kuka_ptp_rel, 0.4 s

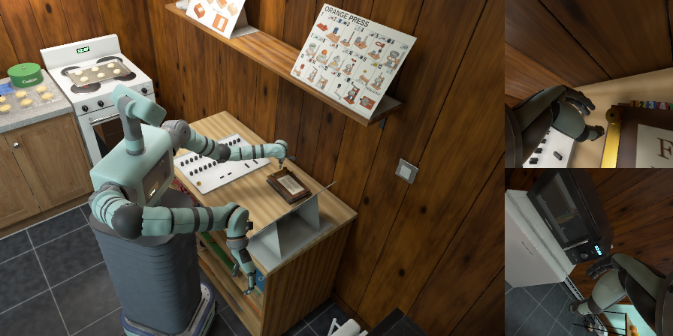R joints 123 61 -117 95 113 -98 111, 532 -297 398, -16 -25 -95, 82 -57 1, 55, tips 13 6 105, 18 73 105, 4 74 106. L joints 24 37 20 61 23 -106 111, 409 649 78, 1 0 -100, 23 -97 0, 30, tips 13 -18 105, 20 -61 105, 5 -61 105. Torso joints 339. Base. Camera 742 -889 1391, -23 72 -65, 94 33 3

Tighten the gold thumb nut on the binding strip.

R: PTP_REL {A1 0.19, A2 0.15, A3 -0.05, A4 0.34, A5 0.03, A6 -0.10, A7 0.22}
R: GRIP(54.9)
L: PTP_REL {A1 5.22, A2 0.44, A3 -3.20, A4 -9.12, A5 -2.75, A6 5.38, A7 0.09}
L: GRIP(29.8)
